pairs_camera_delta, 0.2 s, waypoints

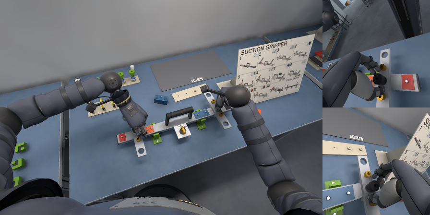R 264 -12 700, 1 55 83, 36 -78 51, 35, tips 15 22 124, 24 72 126, 6 72 125, -10 41 59, -21 39 54. L -106 91 634, -1 54 84, -72 -59 37, 34, tips 15 -22 124, 24 -71 125, 6 -72 125, -9 -40 60, -21 -40 54. Base. Head 6 57. Camera 689, 0 -55 -84

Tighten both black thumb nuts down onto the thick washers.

R: position x=-1 y=+1 z=+0 rotation rx=+0.5 ry=-16.5 rz=-24.5 grip=+1 thumb thumb_x=+0 thumb_y=-1 thumb_z=+0 index index_x=+0 index_y=+0 index_z=+0 middle middle_x=+0 middle_y=+1 middle_z=+0 ring ring_x=+0 ring_y=-1 ring_z=+6 little little_x=+1 little_y=+0 little_z=+4 | L: position x=-1 y=-1 z=+0 rotation rx=+0.0 ry=-15.4 rz=-24.6 grip=+2 thumb thumb_x=+0 thumb_y=+0 thumb_z=+0 index index_x=+0 index_y=-2 index_z=+1 middle middle_x=+0 middle_y=-1 middle_z=+0 ring ring_x=-1 ring_y=+0 ring_z=+2 little little_x=+0 little_y=+0 little_z=+1 | base forward=+0 left=+0 turn_left=+0.0 | head pan=-0.1 tilt=+0.0
